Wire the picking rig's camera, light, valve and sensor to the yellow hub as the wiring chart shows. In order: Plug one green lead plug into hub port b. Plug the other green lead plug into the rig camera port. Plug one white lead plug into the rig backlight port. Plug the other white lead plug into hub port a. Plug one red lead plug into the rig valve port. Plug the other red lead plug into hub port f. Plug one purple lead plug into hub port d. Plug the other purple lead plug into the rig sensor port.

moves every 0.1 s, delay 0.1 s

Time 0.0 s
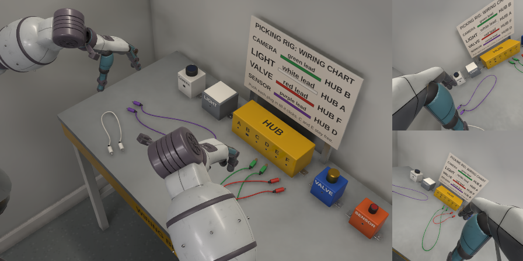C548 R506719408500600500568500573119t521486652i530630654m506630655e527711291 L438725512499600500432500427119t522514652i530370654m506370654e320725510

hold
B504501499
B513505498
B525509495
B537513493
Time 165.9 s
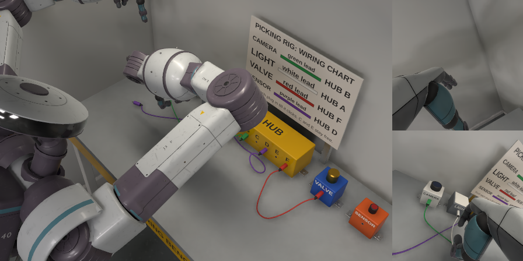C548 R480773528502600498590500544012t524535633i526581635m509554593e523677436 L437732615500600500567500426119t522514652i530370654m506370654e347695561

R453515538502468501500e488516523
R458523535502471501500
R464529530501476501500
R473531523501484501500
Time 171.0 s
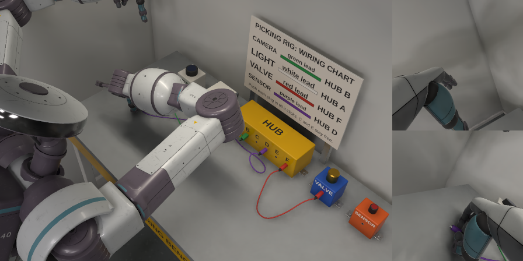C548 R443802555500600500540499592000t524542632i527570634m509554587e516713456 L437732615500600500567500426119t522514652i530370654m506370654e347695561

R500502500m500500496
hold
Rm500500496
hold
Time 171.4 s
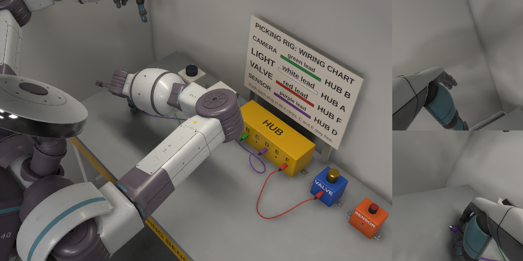C548 R443802555500600501540499592000t524542632i527570635m509555583e516713456 L437732615500600500567500426119t522514652i530370654m506370654e347695561

hold
R498488497m500501499
R497477492
R497470478500502500500
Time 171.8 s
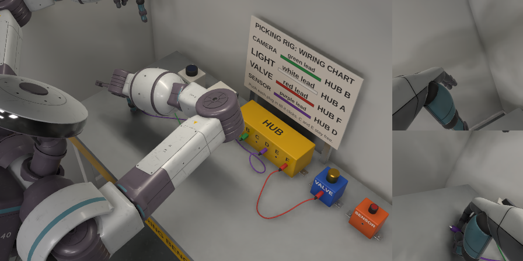C548 R443800554500600500540499592000t524542633i527570635m509555579e516712456 L437732615500600500567500426119t522514652i530370654m506370654e347695561

R497472461499504500500
R498479448499508500500
R500490440499511500500
R503496438499514500500
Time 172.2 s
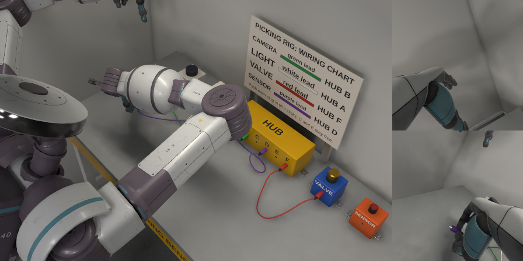C548 R442789539500600501545499589000t524542633i527570635m509555579e521703450 L437732615500600500567500426119t522514652i530370654m506370654e347695561

R508499438499516500500
R515500439499516500500e515494480
R522499441498516500500e517493476
R531498444498517499500e520494471
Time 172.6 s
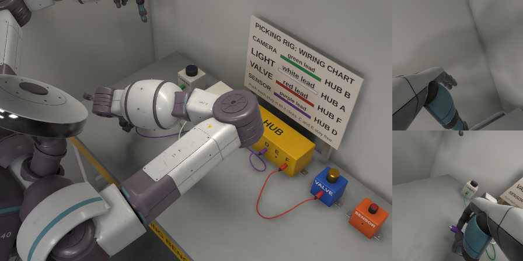C548 R445788513499600502564499577000t524542633i527570635m509555579e528701441 L437732615500600500567500426119t522514652i530370654m506370654e347695561

R538498448498517499500e523497465
R543498454498516500500e526497457
R548496458498517500500e524496453
R551495461498517499500e525495448
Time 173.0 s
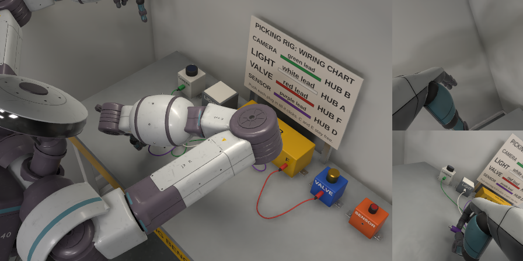C548 R458787493500600502578499562000t524542633i527570635m509555579e538699425 L437732615500600500567500426119t522514652i530370654m506370654e347695561

R552492464499517499500e522495445
R554490466499517500500e519493440
R555489468499517500500
R556487470499517499500
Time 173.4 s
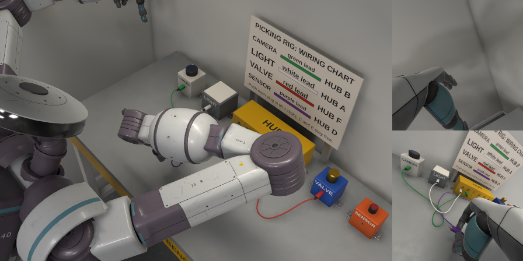C548 R480784477499600502591500541000t524542633i527570635m509555579e548697401 L437732615500600500567500426119t522514652i530370654m506370654e347695561

R556486472499516499500
R557485473499516500500e505498440
R557485473499517500500e502497443
R556486473499517499500e500499448
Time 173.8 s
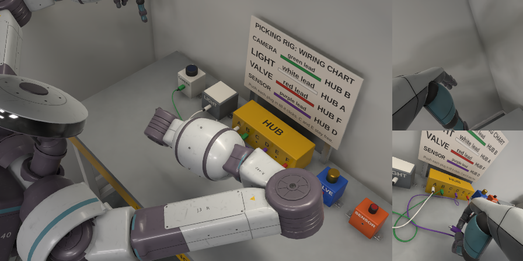C548 R506777464499600501599501515000t524542633i527570635m509555579e552697374 L437732615500600500567500426119t522514652i530370654m506370654e347695561

R555489471499517499500e498502451
R555493468499517499500e497507451
R554496465500516499500e494508452
R552500462500516499500e493511453
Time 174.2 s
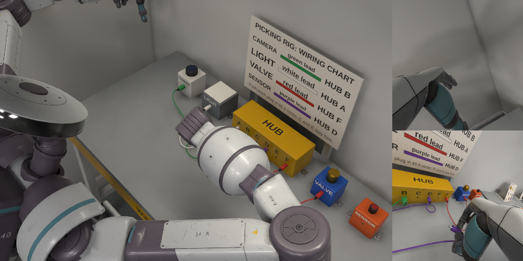C548 R530772451499600501600501490000t524542633i527570635m509555579e552698351 L437732615500600500567500426119t522514652i530370654m506370654e347695561

R549503460500517499500e492512456
R546508458499517499500e492515459
R545510456499516499500e490516460
R544514455499516499500e489516463
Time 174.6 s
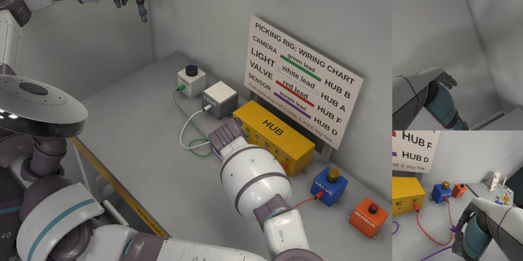C548 R552773435499600502594501467000t524542633i527570635m509555579e548703331 L437732615500600500567500426119t522514652i530370654m506370654e347694561

R542516454500516499500e487514465
R541516454500517499500
R540514454499517499500
R539513456499515499500
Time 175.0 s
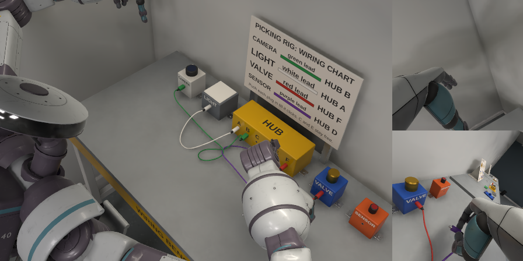C548 R570780415500600502583501445000t524542633i527570635m509555579e543710316 L437732615500600500567500426119t522514652i530370654m506370654e347695561

R536514460499514499500
R531512466500512499500e492505486
R526510472500510499500
R519507478500508499500
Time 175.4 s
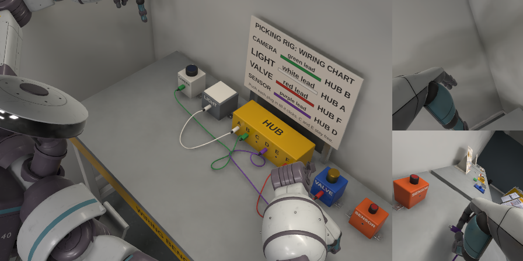C548 R585785398500600501570501429000t524542633i527570635m509555579e539715307 L437732615500600500567500426119t522514652i530370654m506370654e347695561

R514505484499506499500
R508502492
hold
hold
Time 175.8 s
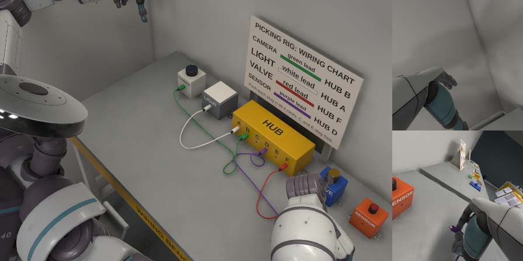C548 R592787391501600501563500423000t524542633i527570635m509555579e537716304 L437732615500600500567500426119t522514652i530370654m506370654e347695561

hold
hold
hold
hold
R508500507
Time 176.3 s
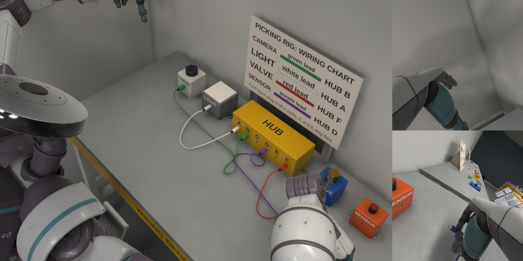C548 R592787391501600501564500423000t524542633i527570635m509555579e537716304 L437732615500600500567500426119t522514652i530370654m506370654e347695561

R517500515500501500500t502508497
R525500523
R531501527e517491534
R532504528499501501500e517489537
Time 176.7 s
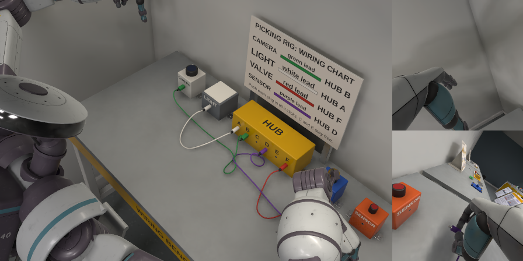C548 R597787395501600501563500422000t524542633i527570635m509555579e541714311 L437732615500600501567500426119t522514652i530370654m506370654e347695561

R530506527
R525509523
R520510517
R514508512
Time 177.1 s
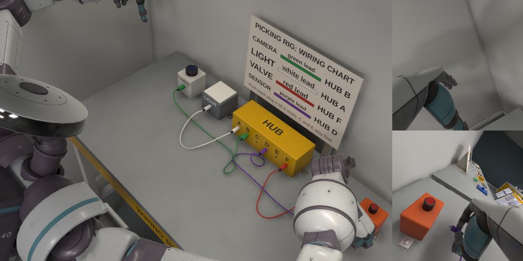C548 R611790408499600499562500422000t524542633i527570635m509555579e548712327 L437732615500600500567500426119t522514652i530370654m506370654e347695561

R510503509
R507501506
R505500505
R504500504
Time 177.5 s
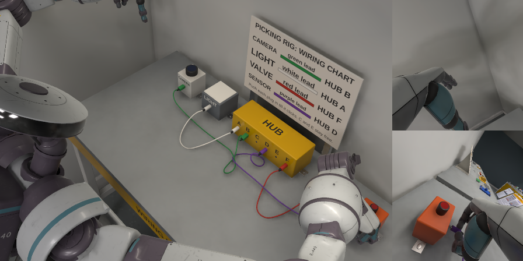C548 R616792412499600500562500422000t524542633i527570635m509555579e550712333 L437732615500600500567500426119t522514652i530370654m506370654e347695561

R504500503
R503500502
R502500502
hold
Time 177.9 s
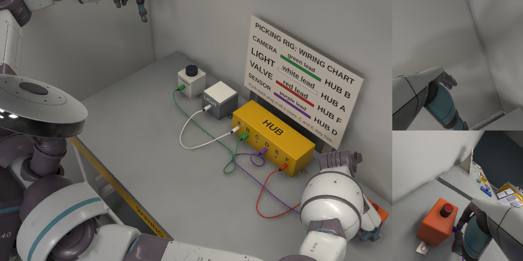C548 R617792414500600500562500422000t524543633i527570635m509555579e550712335 L437732615500600500567500426119t522514652i530370654m506370654e347695561

hold
hold
R502500501500501500500t503511495i502489493
R502500502500502500500t503516492i503485490
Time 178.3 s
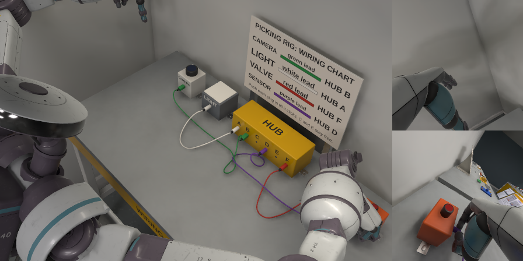C548 R617792414500600500562500422000t524543633i527570636m509555579e550712335 L437732615500600500567500426119t522514652i530370654m506370654e347695561

R503500503500503500500
R504500504500504500500t503517492i502483490
R504500505500503500500t504516492
R503500506500502500500i499483490
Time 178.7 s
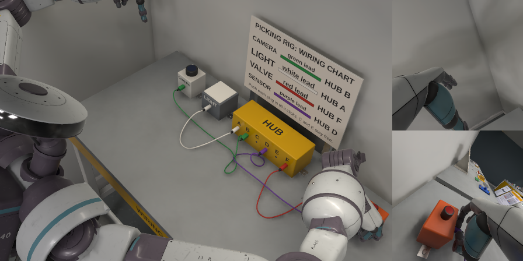C548 R618792414500600500558500419000t522544632i530570635m509555579e551712337 L437732615500600500567500426119t522514652i530370654m506370654e347695561

R504500505500502500500
R505501504
R505501505
R505501506
